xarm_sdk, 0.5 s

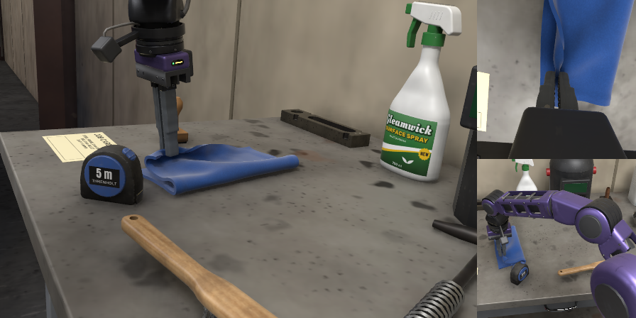R 498 463 42, 14 3 -99, 16 -99 -1, 4. Camera 232 -172 249, 49 81 -30, 86 -50 8
arm.set_servo_cartesian([498.1, 463.0, 42.5, -179.4, -8.2, 8.9])
arm.set_gripper_position(40)

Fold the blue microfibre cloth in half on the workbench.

arm.set_servo_cartesian([494.7, 465.3, 41.5, -179.2, -7.7, 8.9])
arm.set_gripper_position(0)
